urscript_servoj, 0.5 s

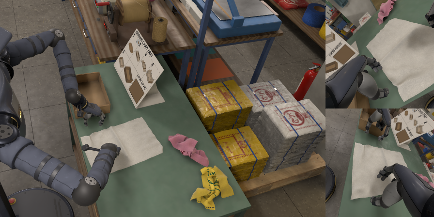R joints 78 48 -112 106 78 -30 -2, 451 -126 928, -9 -2 -100, 45 89 -6, 55, tips 15 12 125, 24 82 126, 6 82 125, -10 40 66, -22 39 60. L joints 81 38 -120 119 29 -66 102, 444 119 927, -9 -1 -100, -99 5 9, 55, tips 15 -12 124, 23 -82 126, 6 -82 125, -10 -40 66, -21 -39 60. Torso joints 828. Base. Camera 226 -1037 2270, 33 62 -72, 93 -36 11
servoj([1.3587, 0.8424, -1.9507, 1.8532, 1.3606, -0.5211, -0.0372]) # right
rq_move(108) # right
set_thumb([0.015, 0.012, 0.125]) # right
set_index([0.024, 0.082, 0.126]) # right
set_middle([0.006, 0.082, 0.125]) # right
set_ring([-0.010, 0.040, 0.066]) # right
set_little([-0.022, 0.039, 0.060]) # right
servoj([1.4082, 0.6629, -2.0879, 2.0759, 0.5065, -1.1452, 1.7799]) # left
rq_move(109) # left
set_thumb([0.015, -0.012, 0.124]) # left
set_index([0.023, -0.082, 0.126]) # left
set_middle([0.006, -0.082, 0.125]) # left
set_ring([-0.010, -0.040, 0.066]) # left
set_little([-0.021, -0.039, 0.060]) # left
set_torso([0.828])
set_base([0.000, 0.000, 0.0000])

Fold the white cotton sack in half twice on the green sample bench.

servoj([1.4530, 0.7693, -1.8779, 1.7586, 1.1867, -0.7567, 0.5929]) # right
set_thumb([0.015, 0.011, 0.124]) # right
servoj([1.6022, 0.7136, -2.0992, 1.9150, 0.8781, -0.8947, 1.4085]) # left
set_ring([-0.010, -0.040, 0.065]) # left
